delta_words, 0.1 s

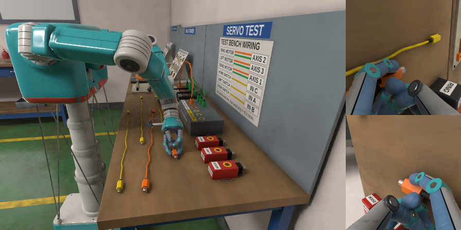R 8 408 624, 10 71 -70, 62 50 60, 0, tips 0 26 79, 20 0 127, 0 22 127, 15 0 93. L -75 407 1220, -19 70 69, -69 -60 41, 0, tips 0 -26 79, 17 0 125, 0 -27 125, 15 0 93. Base. Camera 1256, 0 39 92, 100 0 0

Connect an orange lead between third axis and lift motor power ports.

R down 1t500497505i491501497m500487495r504500492 L right 0 tipaway 0t500502505i499500500m500501500r503500491 B500500500
